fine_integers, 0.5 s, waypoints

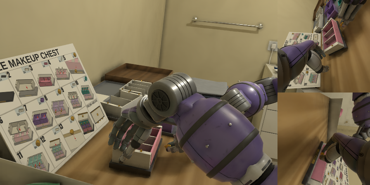R 576 37 46, 84 3 -55, -4 100 0, 2, tips 16 34 124, 16 58 125, 6 45 62, -10 43 56. L 672 185 86, 39 18 -90, -42 91 0, 36, tips 15 -21 124, 21 -73 125, 4 -72 125, -13 -72 121. Base. Camera 500 728 426, 24 -92 -32, -95 -28 9
57644,3689,4602,-420,21514,239,236,1574,3403,12380,1587,5782,12492,649,4496,6247,-1011,4276,5563,67160,18452,8637,-5879,26435,1301,3591,1485,-2144,12410,2099,-7270,12503,393,-7199,12503,-1297,-7244,12132,0,0,0

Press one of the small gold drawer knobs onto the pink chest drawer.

59051,4049,4570,-1162,21798,605,49,1589,4805,11977,1814,4397,11948,644,4474,6274,-1008,4259,5581,67164,18454,8636,-5879,26435,1300,3628,1501,-2093,12398,2102,-7251,12500,440,-7245,12495,-1295,-7215,12132,10,-21,0
